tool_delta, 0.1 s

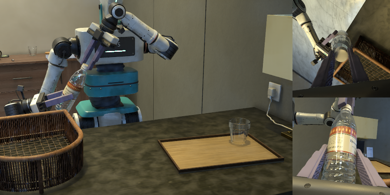R -326 392 1495, 96 -26 12, 14 7 -99, 63. L -252 267 1497, -52 86 -1, 75 44 -49, 30. Camera 565, 0 26 96, 100 0 0

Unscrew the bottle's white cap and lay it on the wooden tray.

R501499500495500495490 L500500500500500445470
